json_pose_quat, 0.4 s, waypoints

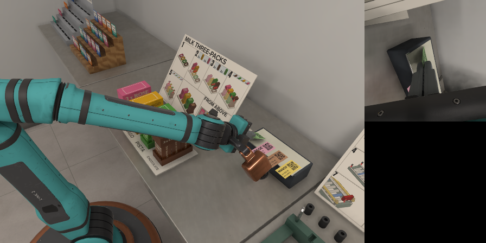R 613 -148 105, 86 2 -50, 50 1 86, 0. Base. Camera 80 -555 694, 42 64 -64, 84 -54 0
{"arm": {"position": [0.613, -0.148, 0.105], "rotation": [0.349, 0.605, 0.621, 0.355], "gripper": 0.000}, "base": [0.000, 0.000, 0.000]}

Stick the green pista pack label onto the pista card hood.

{"arm": {"position": [0.618, -0.148, 0.115], "rotation": [0.329, 0.616, 0.632, 0.335], "gripper": 0.004}}
